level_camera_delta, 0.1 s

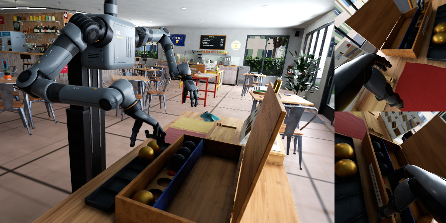R -62 328 750, -1 99 -11, 95 4 30, 88, tips 17 -5 124, 28 99 125, 6 99 125, -13 40 67. L 147 272 1253, 0 100 0, -47 0 88, 89, tips 17 6 124, 28 -100 125, 6 -100 125, -13 -40 66. Base. Camera 495, 1 26 97, 100 -6 0

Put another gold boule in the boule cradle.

R498508545504509500502t500499500i500500500m500502500r500500499 L500500501500500500499t500499500i500501500m500500500r500500500
